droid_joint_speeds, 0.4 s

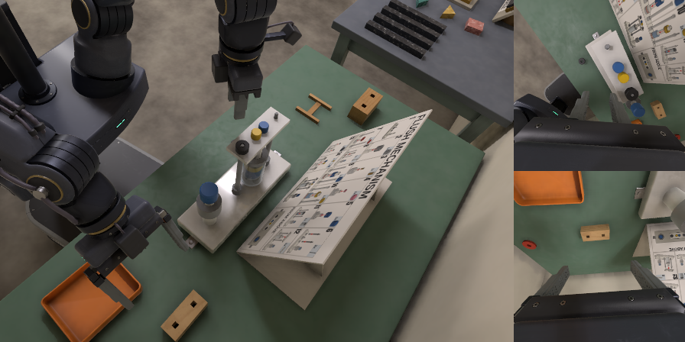R joints -31 20 -29 104 -34 29 34, 553 -227 184, 56 -8 -83, 15 99 0, 110. L joints -10 34 24 69 -31 91 -100, 507 94 262, 0 0 -100, 72 -69 0, 36. Torso joints 405. Base. Camera 714 -297 758, -17 49 -86, 86 50 11

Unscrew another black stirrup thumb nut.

[-0.01, -0.01, 0.00, 0.01, -0.01, 0.00, 0.01, 0.00, -0.18, 0.50, 0.15, -0.69, -0.25, 0.25, -1.15, 0.67, 0.000, 0.000, 0.000, 0.000]
